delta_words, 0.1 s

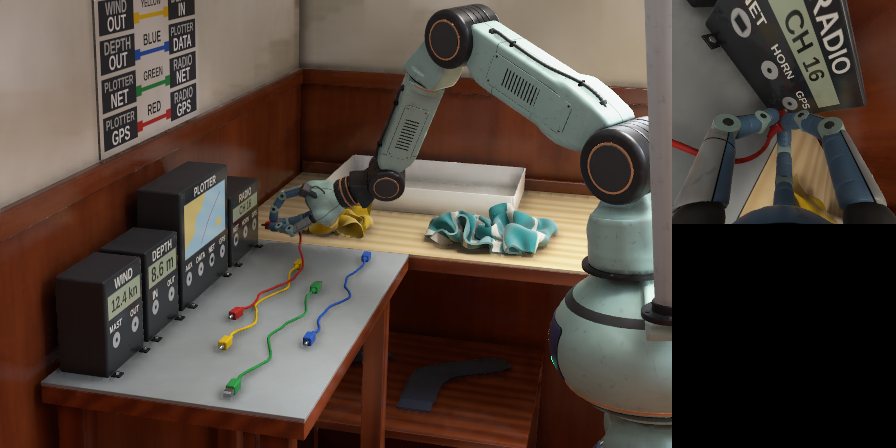R -111 605 2037, -87 44 23, 1 -45 89, 6, tips 0 -15 145, 4 2 141, -12 7 145. Base. Camera 1487, 1 29 96, 100 -2 0

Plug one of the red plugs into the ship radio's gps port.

R left 6 away 3 tipnear 1 close 6t499515493i501500501m514481487 B500500500
